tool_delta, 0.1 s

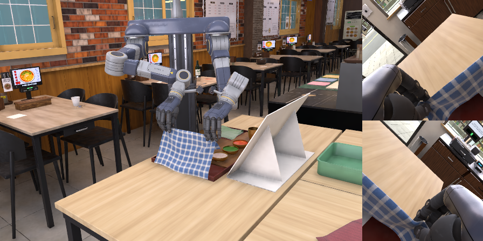R -64 402 1237, -10 99 -12, -50 -16 -85, 0, tips 16 43 122, 23 54 125, 4 51 124, -13 47 122, -27 49 109. L 97 397 1107, -10 99 -12, 72 15 67, 0, tips 15 -46 122, 22 -56 127, 3 -52 125, -13 -47 122, -28 -49 109. Base. Camera 547, -1 28 96, 100 4 0

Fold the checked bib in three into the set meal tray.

R499498499501500500500t503521490i497484493m501495497r500500500l500500500 L500502500t503479490i497520492m501507496r500500500l500500500 B500500500
